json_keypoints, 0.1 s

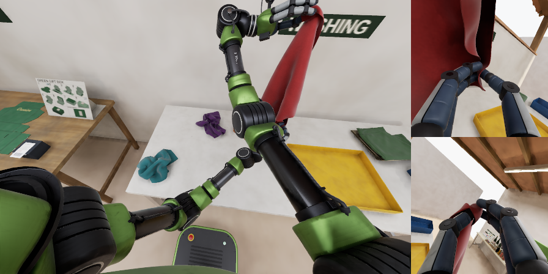R 666 -204 768, -40 -82 41, -57 57 59, 0, tips 0 -4 146, 12 3 147, -12 4 147. L 609 -289 358, 85 -47 25, -52 -82 23, 0, tips 0 5 146, 12 -4 148, -12 -6 147. Base. Head 8 52. Camera 110 10 862, 61 9 -79, 14 -99 0
{"right": {"points": [713.5, -105.4, 719.0, 671.3, -209.5, 762.3, 659.9, -198.1, 774.1], "thumb": [0.0, -4.4, 145.6], "index": [11.5, 3.0, 147.3], "middle": [-11.5, 3.9, 147.4]}, "left": {"points": [507.5, -233.1, 327.9, 604.0, -297.4, 360.3, 614.4, -281.0, 355.7], "thumb": [0.0, 4.8, 146.2], "index": [11.5, -3.6, 147.5], "middle": [-11.5, -6.4, 147.3]}, "base": [0.0, 0.0, 0.000], "head": [0.140, 0.907]}

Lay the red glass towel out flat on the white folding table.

{"right": {"points": [719.8, -106.0, 714.2, 677.6, -210.3, 757.3, 666.1, -198.8, 769.2], "thumb": [0.0, 9.3, 138.9], "index": [11.5, -8.2, 141.9], "middle": [-11.5, -8.6, 141.5]}, "left": {"points": [490.8, -223.8, 333.3, 586.0, -292.8, 359.5, 596.7, -276.3, 356.3], "thumb": [0.0, -10.3, 138.7], "index": [11.5, 8.6, 141.8], "middle": [-11.5, 5.0, 142.0]}, "base": [0.2, 0.1, 0.000]}
